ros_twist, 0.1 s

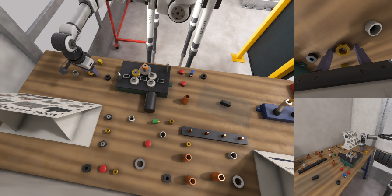R 512 -416 15, -16 5 -99, -26 -96 -1, 59. Base. Camera 911 -53 609, -44 -7 -90, -16 99 0

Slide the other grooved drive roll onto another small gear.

twist: {linear: {x: 0.000, y: 0.000, z: 0.000}, angular: {x: 0.00, y: 0.00, z: 0.00}}
gripper: {position: 0.032}
cmd_vel: {linear: {x: 0.000, y: 0.000}, angular: {z: 0.00}}
